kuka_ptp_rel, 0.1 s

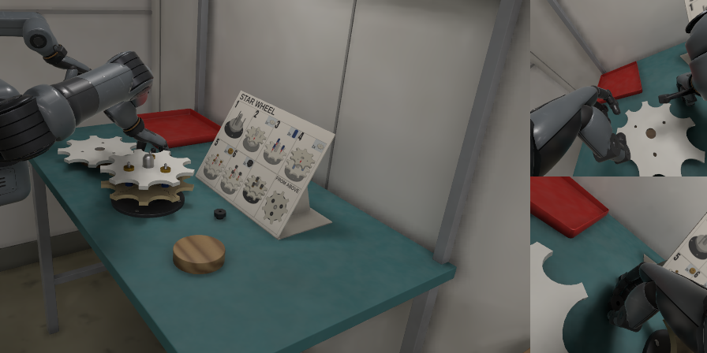R joints 107 6 -111 58 -96 62 -85, 589 142 883, 0 -1 -100, 97 -26 0, 28, tips 16 24 123, 25 68 124, 6 68 124, -13 42 57. L joints 109 123 -105 124 -94 56 -138, 466 336 1065, 4 -13 -99, -97 -25 -1, 21, tips 17 -21 107, 26 -72 109, 6 -44 75, -13 -40 67. Torso joints 635. Base. Camera -220 -1127 1539, 66 63 -41, 72 -69 9

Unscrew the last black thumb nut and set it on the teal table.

R: PTP_REL {A1 0.19, A2 0.19, A3 0.11, A4 0.20, A5 0.08, A6 0.10, A7 -0.05}
R: GRIP(31.0)
R: SET_thumb({thumb_x -0.1, thumb_y -1.8, thumb_z 0.0})
L: GRIP(20.6)
